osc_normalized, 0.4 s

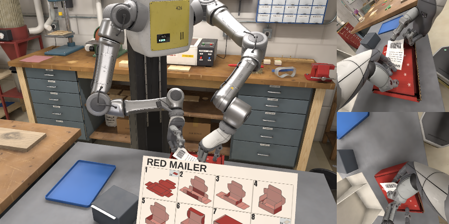R 481 -195 954, 94 -29 -19, -24 -12 -96, 11, tips 16 34 134, 16 74 133, 7 48 76, -11 44 69. L 575 -113 924, -5 15 -99, 24 96 13, 23, tips 16 -32 134, 25 -73 136, 6 -69 135, -11 -70 131. Base. Camera 1245 -740 1568, -76 49 -43, 54 84 -1

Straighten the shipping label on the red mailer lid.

[-0.042, -0.031, 0.007, 0.000, 0.000, 0.000, 0.84, 0.000, 0.000, 0.000, 0.002, -0.036, 0.014, 0.000, -0.006, 0.004, 0.000, -0.002, 0.009, -0.002, -0.002, 0.001, 0.000, 0.000, 0.000, 0.51, 0.000, 0.000, 0.000, -0.007, 0.017, 0.000, 0.007, -0.009, -0.002, 0.000, 0.000, 0.000, 0.000, 0.000, 0.000]
